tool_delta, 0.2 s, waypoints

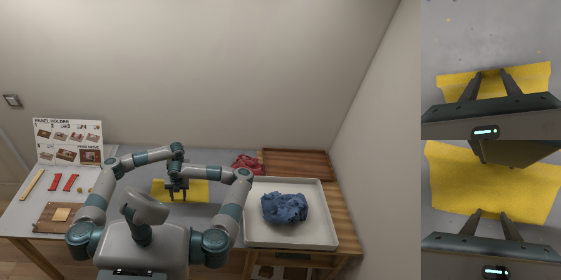R -161 1332 871, -1 100 0, 100 1 1, 57. L -164 1335 1007, 0 100 0, 100 0 1, 56. Base. Camera 1349, 1 70 71, 100 -2 0

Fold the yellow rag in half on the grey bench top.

R500500507500500501501 L499500506500500501500 B500500500
